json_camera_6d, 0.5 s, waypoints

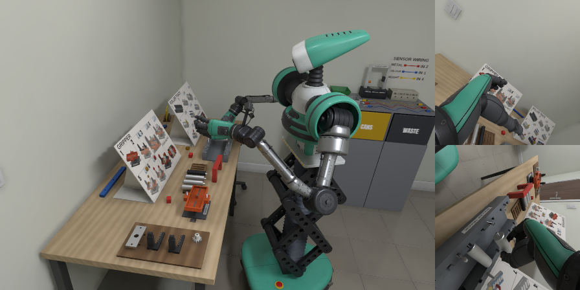R 13 -63 1721, -58 57 58, -16 62 -77, 10, tips 13 28 124, 15 63 125, 6 45 63, -10 43 56, -22 41 51. L -23 -105 1183, -25 -36 90, 97 -7 24, 96, tips 15 12 123, 21 -106 124, 4 -106 125, -13 -107 122, -28 -104 102. Base. Camera 1686, 3 -88 -47
{"right": {"position": [0.013, -0.063, 1.721], "rotation": [0.797, 0.541, 0.271, -0.159, 0.619, -0.769], "gripper": 0.010, "thumb": [0.013, 0.028, 0.124], "index": [0.015, 0.063, 0.125], "middle": [0.006, 0.045, 0.063], "ring": [-0.010, 0.043, 0.056], "little": [-0.022, 0.041, 0.051]}, "left": {"position": [-0.023, -0.105, 1.183], "rotation": [0.027, -0.929, -0.369, 0.968, -0.068, 0.243], "gripper": 0.096, "thumb": [0.015, 0.012, 0.123], "index": [0.021, -0.106, 0.124], "middle": [0.004, -0.106, 0.125], "ring": [-0.013, -0.107, 0.122], "little": [-0.028, -0.104, 0.102]}, "base": [0.000, 0.000, 0.000]}

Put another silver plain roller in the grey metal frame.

{"right": {"position": [0.014, -0.062, 1.724], "rotation": [0.798, 0.535, 0.276, -0.159, 0.629, -0.761], "gripper": 0.000, "thumb": [0.012, 0.034, 0.123], "index": [0.016, 0.058, 0.124], "middle": [0.006, 0.045, 0.063], "ring": [-0.010, 0.043, 0.057], "little": [-0.021, 0.041, 0.051]}, "left": {"position": [-0.023, -0.105, 1.183], "rotation": [0.027, -0.929, -0.369, 0.968, -0.069, 0.243], "gripper": 0.096, "thumb": [0.015, 0.012, 0.123], "index": [0.021, -0.106, 0.124], "middle": [0.004, -0.106, 0.125], "ring": [-0.013, -0.107, 0.122], "little": [-0.028, -0.104, 0.102]}, "base": [0.000, 0.000, 0.000]}
